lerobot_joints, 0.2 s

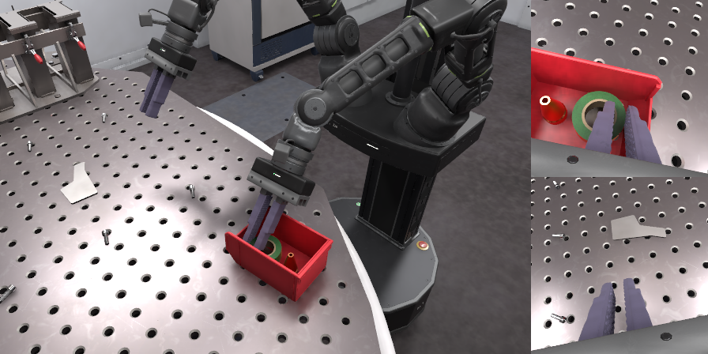R joints 0 22 12 84 141 -45 25, 690 -200 1095, 59 0 -81, 0 -100 0, 14. L joints -13 32 -3 93 120 -31 59, 709 165 989, 63 10 -77, 15 -99 0, 15. Torso joints 535. Camera 1053 567 1600, -51 -56 -65, -73 68 0
{"right_j1.pos": 0.3, "right_j2.pos": 22.4, "right_j3.pos": 12.4, "right_j4.pos": 84.5, "right_j5.pos": 140.8, "right_j6.pos": -45.0, "right_j7.pos": 24.5, "right_grip.pos": 12, "left_j1.pos": -13.3, "left_j2.pos": 32.1, "left_j3.pos": -3.3, "left_j4.pos": 92.6, "left_j5.pos": 119.8, "left_j6.pos": -30.9, "left_j7.pos": 59.1, "left_grip.pos": 14, "t1.pos": 535.5}

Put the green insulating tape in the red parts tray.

{"right_j1.pos": 0.3, "right_j2.pos": 22.4, "right_j3.pos": 12.4, "right_j4.pos": 84.4, "right_j5.pos": 140.8, "right_j6.pos": -45.0, "right_j7.pos": 24.5, "right_grip.pos": 12, "left_j1.pos": -13.4, "left_j2.pos": 32.1, "left_j3.pos": -3.3, "left_j4.pos": 92.7, "left_j5.pos": 119.8, "left_j6.pos": -30.9, "left_j7.pos": 59.2, "left_grip.pos": 27, "t1.pos": 535.4}
